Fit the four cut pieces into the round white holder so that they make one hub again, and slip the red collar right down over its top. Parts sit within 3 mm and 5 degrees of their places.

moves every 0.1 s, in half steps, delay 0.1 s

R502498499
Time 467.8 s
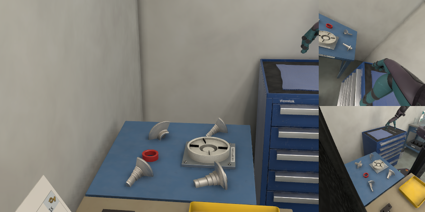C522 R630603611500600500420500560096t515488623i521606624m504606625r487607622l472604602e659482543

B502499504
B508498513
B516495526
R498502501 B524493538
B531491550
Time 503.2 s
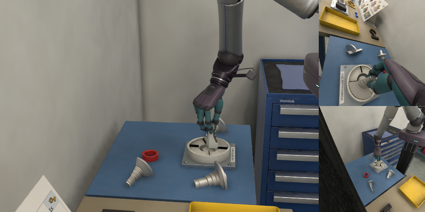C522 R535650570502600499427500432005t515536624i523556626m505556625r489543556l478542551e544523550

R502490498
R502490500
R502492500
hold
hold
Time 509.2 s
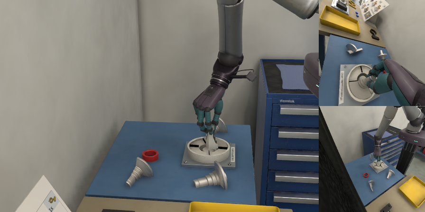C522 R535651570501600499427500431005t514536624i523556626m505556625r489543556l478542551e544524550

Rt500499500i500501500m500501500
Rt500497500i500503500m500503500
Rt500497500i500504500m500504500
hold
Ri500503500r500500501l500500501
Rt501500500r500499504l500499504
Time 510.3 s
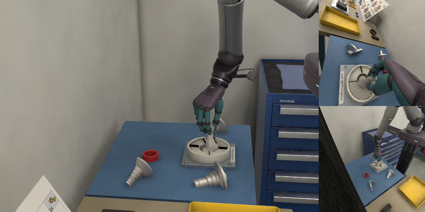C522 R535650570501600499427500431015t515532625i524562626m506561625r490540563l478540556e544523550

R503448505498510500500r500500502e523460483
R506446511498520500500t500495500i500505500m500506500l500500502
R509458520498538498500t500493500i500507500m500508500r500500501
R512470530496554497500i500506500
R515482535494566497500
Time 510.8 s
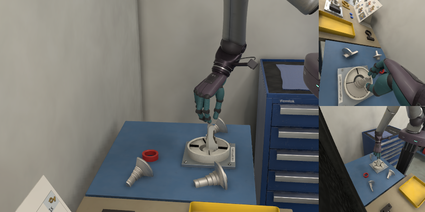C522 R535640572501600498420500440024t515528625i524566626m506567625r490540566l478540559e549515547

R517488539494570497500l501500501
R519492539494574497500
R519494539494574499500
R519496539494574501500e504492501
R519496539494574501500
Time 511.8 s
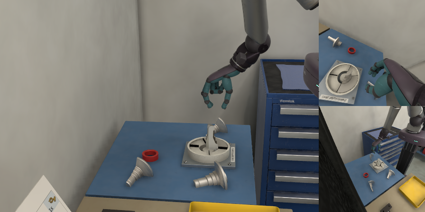C522 R542637588495599489410500543030t515525625i524569626m506569625r490540566l479539560e554508550

R519500537495576505500e494504471
R519502537497574506500
R519502537497574504500
R519506535497574504500
R517508535499574506500
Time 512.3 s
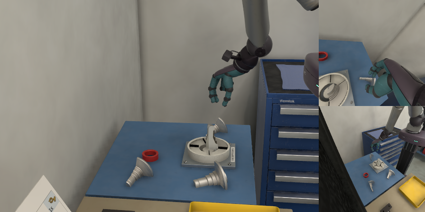C522 R545637596485599491447500585030t515525625i524569626m506569625r490540566l479539560e553509545

R517512537499574506500
R517516537501574506500
R517520537501576506500
R517526535501574506500
R516536533501572506500
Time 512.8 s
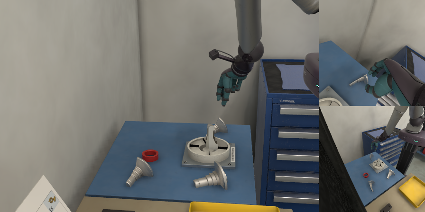C522 R549640605478598500501500600030t515525625i524569626m506569625r490540566l479539560e549514536

R516546531501566504500
R512546526501554504500
R509538520502538502500
R506522511502522502500
hold
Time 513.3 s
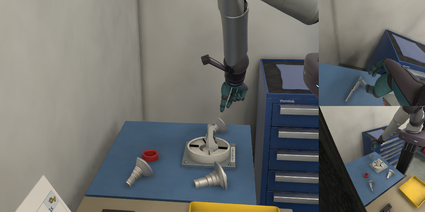C522 R551649611477597511545500589030t515525625i524569626m506569625r490540566l479539560e542530527

hold
hold
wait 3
R500506502t500504499i500498499m500499499
R499514504t501509498i500496499m500497499r500500498l500500498
R495528503500500498500t500503500i500499500m500499500r500499500l500499500
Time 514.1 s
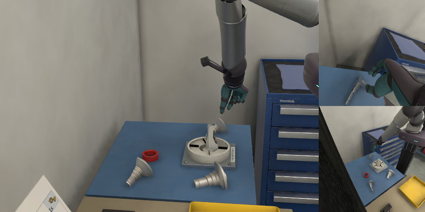C522 R552650612477597513549500587028t515525624i524568625m506569625r490540566l479539560e541533526

R493538505t500505499i500498500m500498500r500500499l500500499
R491542505t500496501i500501501m500500501r500500501l500500501
R491542505
R493538505i500501500
R495534505t500504500i500494500m500495500
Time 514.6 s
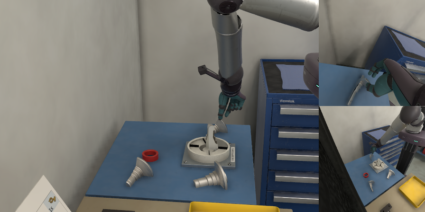C522 R550658612478597513549499587024t515528624i524567626m506567625r490540566l479539559e538541526

R497524504
R498516502t500505500i500494500m500495500
R500508502t500504500i500494500m500495500
Rt500503500i500494500m500495500
Rt500504500i500494500m500495500
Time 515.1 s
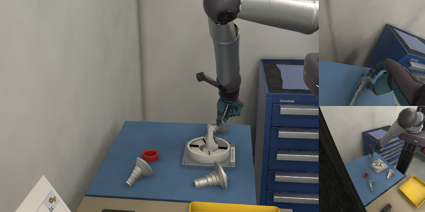C522 R549663613478597513549499587012t515533624i524560626m506561625r490540566l479539560e537546527

R500500500t500504500i500495500m500495500
Rt499504500i500499499m500495500
Rt499500500i499498499m500499500
R502500500t501510496i498492497m499495497r500500499l500500499
Rt502521491i497486495m499491494r500500497l501500497
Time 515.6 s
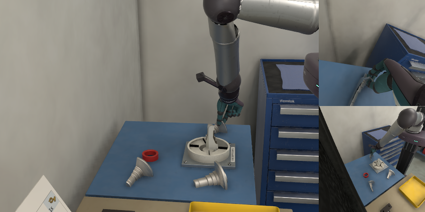C522 R549663613478597513549499587005t515536625i524556626m507556626r490540566l479539560e537546527

Rt504528488i496484494m499487493
Rm499488494r500500497l501501497
Rr500500497
R502498500r500500497l500500498
R502492500i499484493r500500497l500500498
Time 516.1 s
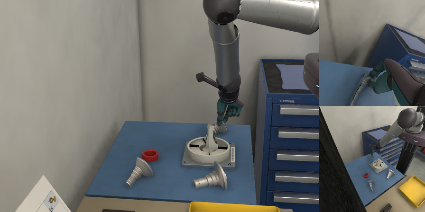C522 R548663613478597513549499587001t514538624i521554626m505554625r490540562l479540556e537546527

R502486500498500500500
R498474502494502501500t504526488i498485493r500501497l500501498
R492468503490506503500
R475468504475512503500
R461474504463518505500t504527487i497486494r500501499l500501498
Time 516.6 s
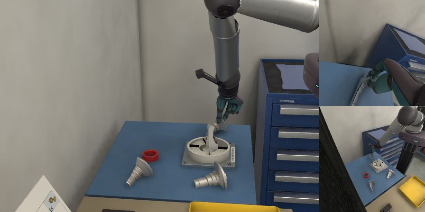C522 R548660613478597511550502587001t515537624i524553626m505554625r490541558l479541553e538541529

R447482506448524509500e528414629
R438490509440526511500e537426653
R432494510435528515500r499501499e542448660
R430494510435530517500e543472650
R430496508436530521500
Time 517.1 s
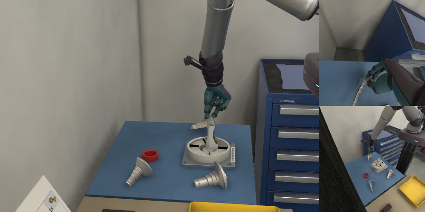C522 R536657613471594480562534570001t514537624i526552625m505554625r490542556l478542551e543526554

R432498506436530523500
R435500505437530527500
R433500502439530530500
R433500500441530534500
R437504499443528534500
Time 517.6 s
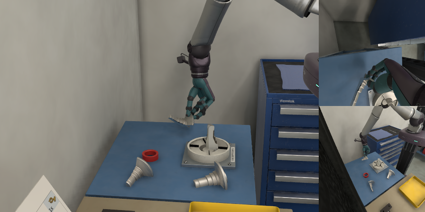C522 R520656613449570450565570531001t514537624i526552625m505554625r490542556l478542551e553528582

R447512500453526532500
R460520500464520525500
R474524496477512517500t505528488i494486494r500501500
R488522496488506510500
R497512495
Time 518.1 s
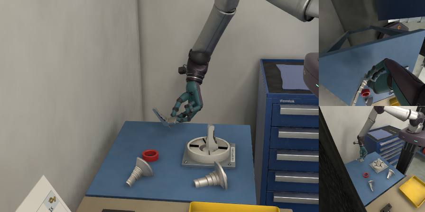C522 R508658613429540443552586495001t515537624i526552625m505554625r490542556l478542551e560540599

hold
hold
R502500498
hold
Rt506528487i494485493
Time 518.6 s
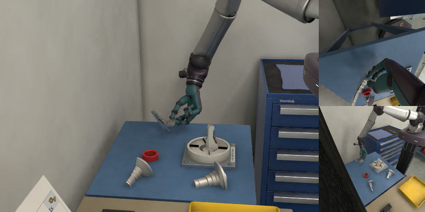C522 R508660613427537443550587493001t515537624i525553626m505554625r490543556l478542551e561543600

hold
hold
Ri500484493m501491495
hold
R503496496t501527487i500482492m500493496
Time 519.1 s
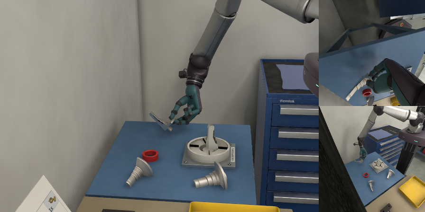C522 R508660613427537443550587493001t518537624i522555626m506552624r490543556l478542551e561543600

hold
hold
hold
Rm499489494
hold
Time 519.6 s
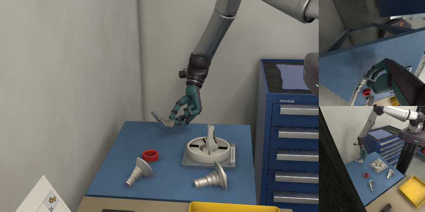C522 R508660613427537443550587493002t517537624i528551625m507555625r490543556l478542551e561543600

R502498498498500500500
R502500498494500501500
R502504498490500503500
R505510497481500503500
R507516497475500503500
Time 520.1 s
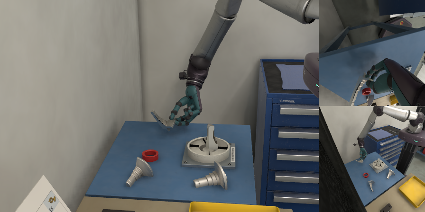C522 R508661613427535441549586490001t517537624i528551625m508555625r490543556l478542551e561544601

R507520497473500504500t503529487i491485493m498490495
R504520499475500503500
R504516499483500504500
R504510499490500503500
R503506496
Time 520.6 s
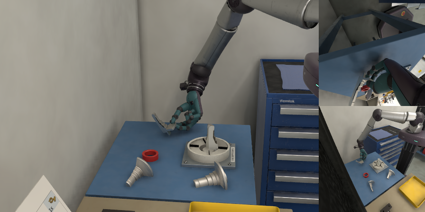C522 R508665612427523436548584475002t517536624i528551625m507555625r490543556l478542551e564556606

hold
R503500496504502499500
R505498495511504494500t502522491i492487494m499492496
R507496493522506487500t501508498i497496499m500497499
R510494489531508484500t500499500i501501500m500501500
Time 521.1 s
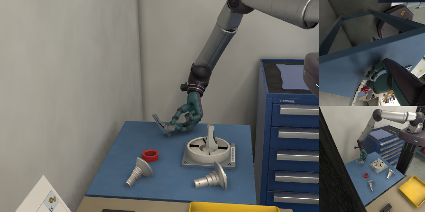C522 R508666612426526438549584476002t516536624i525552625m507555625r490543556l478542551e564556606

R510494489539510481500t501497500i503503500m500503500
R512494490541512480500t500496500i504507501m500505500
R511494492542512478500i502504499
R511496492542514478500t500498499i500506499m500503500r500499501l500499501
R511498492542512478500t499499499i498504499r500500503
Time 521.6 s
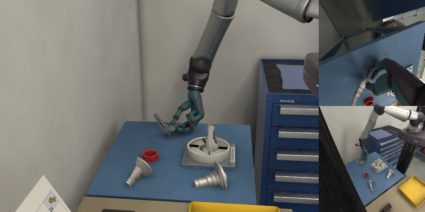C522 R510666611428552455560580495013t517530625i529557625m507560625r490543556l478542551e557541595

R511498492542512478500t498499499i497504500m499502500r500499504l501498505
R513500492539512479500i496502501r500497505l501499504
R513500492537512481500t499500500r500498506l501499506
R511500492528508486500m500501500
R509498493522506489500t500496501i499506500m500507501r500501503l500500503
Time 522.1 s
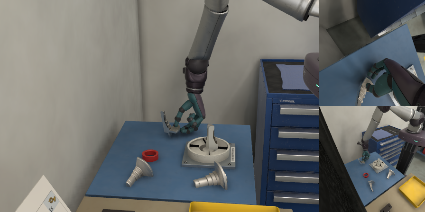C522 R513667610434573480572568511018t515529624i525562626m506562625r490540564l479539557e548534577

R507496493513504494500m500506500r500500502
R505494493t500497500l500500501
R507494493t500498500
R509494495
R513494496
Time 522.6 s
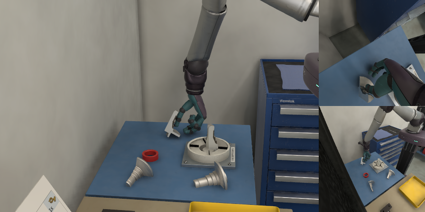C522 R514666609437576487575565515028t515525624i524568626m506568625r490540566l478539559e544532569

R519494497
R525494496
R529492496
R533488495
R539480494
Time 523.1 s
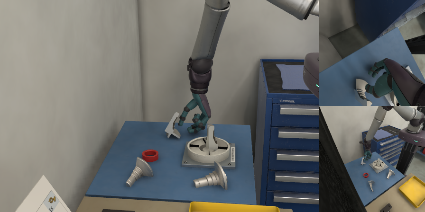C522 R519665609437576487575565515028t515525624i524568626m506568625r490540566l478539559e546530570

R544468492
R546454492
R541438494500498498500
R535428495501492496500t500502500i500499500
R523430497503478490500t501506499i500497499m500498499r500500499l500500499
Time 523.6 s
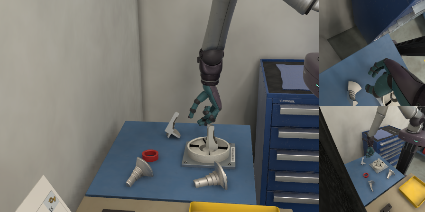C522 R527656607437577487575564515028t515525624i524568626m506568625r490540566l478539559e551521570

R512438502506464487500t500501500i500499500m500501500r500501500l501500500
R497452504509448479500t500505499i500497500m500498500r500500499
R489464505512438475500t500499500i500500501m500499501r500500501l500500501
R483474504516432474500
R483480504518432476500i500501500
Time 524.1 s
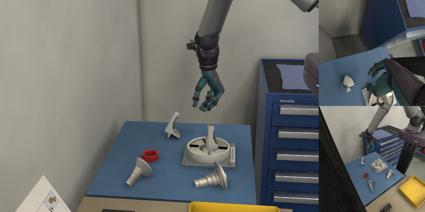C522 R529645607455585473573553544022t515529624i524566626m506566625r490540566l479539560e552514560

R483484504521432479500
R484488502523430481500
R486492500525430481500
R486492500527430484500
R486494498528430488500
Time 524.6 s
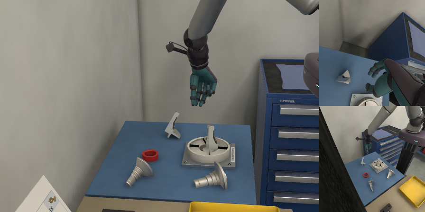C522 R526643608485595472546532583024t515528624i524566626m506566625r490540567l478539560e548516548

R486494498529430492500
R488496496531430496500
R488496496531432498500
R490498499532432503500
R490500499532430505500
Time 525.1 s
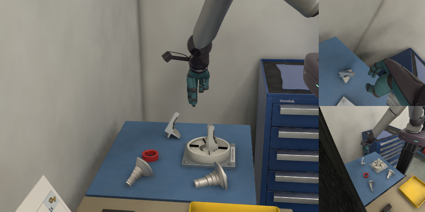C522 R524642608500600490497510599024t515528624i524566626m506566625r490540567l478539560e547518536

R492500499529430508500
R492500497529430510500
R494502497526432514500
R494502499526430518500
R496504501523430522500e469558516
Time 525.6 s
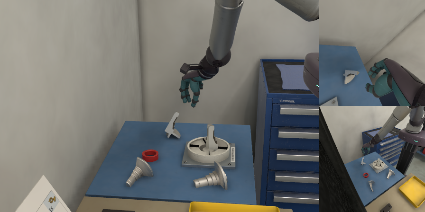C522 R521642608493599511447487584024t515528624i524566626m506566625r490540567l478539560e545523529

R495504503521430523500
R497506504519430525500
R497506504516430527500
R497506504512430528500
R497508506510430530500e478594594
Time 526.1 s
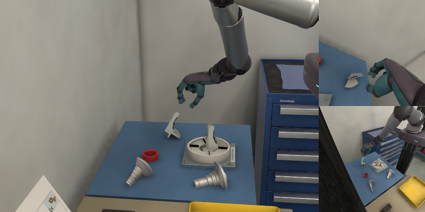C522 R519643609469594517417465543024t515528624i524566626m506566625r490540567l478539560e538537536

R497508508506432531500e486598597
R499512508504436529500e495598592
R499510508501448524500e500578573
R499508506499464518500
R499504504498480512500
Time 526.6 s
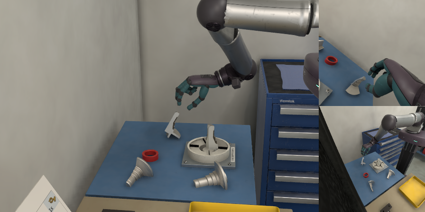C522 R517645609447585501415447500024t515528624i524566626m506566625r490540567l478539560e535557555

hold
hold
R502498500
R502498500500500500500
hold
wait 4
